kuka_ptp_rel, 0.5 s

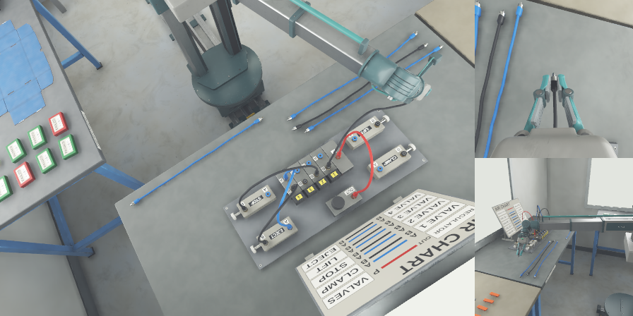R joints -15 88 215 215 38 -79 87, 910 378 59, 0 63 -78, 97 18 15, 12. Torso joints 630. Base. Camera 1158 -243 1066, -36 1 -93, 51 84 -19

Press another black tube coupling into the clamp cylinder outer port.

PTP_REL {A1 -0.18, A2 1.00, A3 1.5, A4 1.5, A5 -5.57, A6 -0.41, A7 -4.01}
GRIP(6.4)
